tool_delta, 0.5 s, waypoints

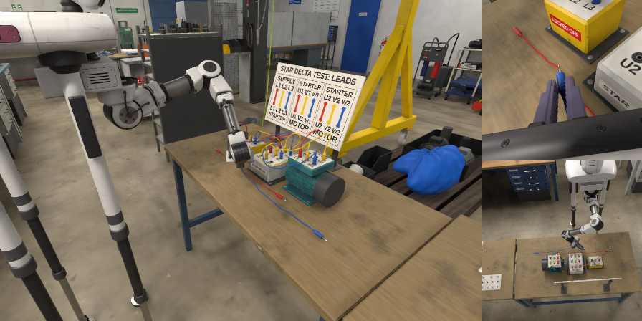R -9 537 1016, -3 56 83, 100 -1 4, 12. Base. Camera 610, 0 47 88, 100 1 0

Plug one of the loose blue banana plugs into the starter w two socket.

R538499433506489468488 B500500500
